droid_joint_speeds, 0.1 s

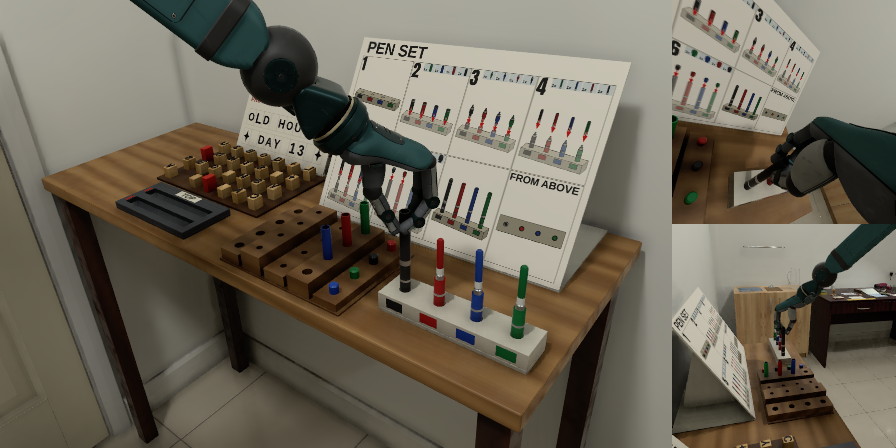R joints 20 34 100 5 0, 655 -201 927, 6 -2 -100, 94 -34 6, 1, tips 13 37 123, 26 58 126, 6 48 122. Torso joints 605. Camera 322 -692 1257, 39 78 -48, 88 -48 -7

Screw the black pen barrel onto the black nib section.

[0.00, 0.00, 0.00, 0.00, 0.00, 0.80, -0.001, -0.079, 0.001, 0.001, 0.060, -0.007, 0.000, 0.112, 0.009, 0.000]
